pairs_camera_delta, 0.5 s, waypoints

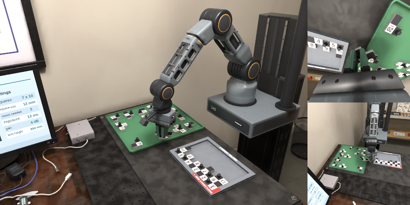R 35 122 1027, 3 89 45, -84 -23 50, 11. Base. Camera 1441, -4 -89 -45

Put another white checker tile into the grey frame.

position x=+127 y=+36 z=-74 rotation rx=-1.4 ry=-29.2 rz=-15.1 grip=-11 | base forward=+0 left=+0 turn_left=+0.0
